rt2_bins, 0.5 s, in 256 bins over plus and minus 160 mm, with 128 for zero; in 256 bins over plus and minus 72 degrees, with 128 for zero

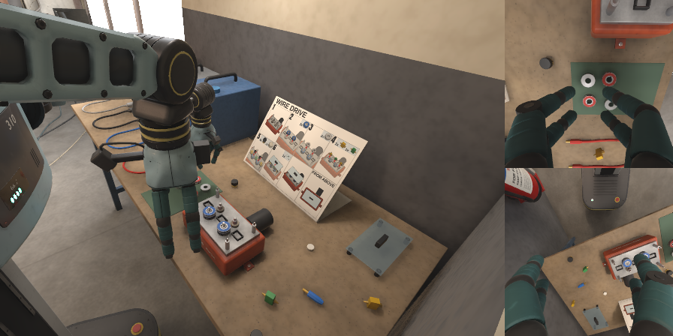R 379 -157 1151, 0 0 -100, 0 100 0, 112, tips 19 -66 131, 19 66 131, -19 66 131, -19 -66 131. L 473 266 956, 0 0 -100, -92 -39 0, 34, tips 19 25 131, 19 -25 131, -19 -24 131, -19 24 131. Base. Camera 388 -466 1456, 27 76 -58, 95 -29 6

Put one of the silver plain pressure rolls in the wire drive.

0 128 128 128 128 128 128 0 128 128 128 128 128 128 128 128 128 128 128 128 127 128 73 128 128 128 178 128 128 128 128 128 128 128 128 128 128 128 128 128 128 128
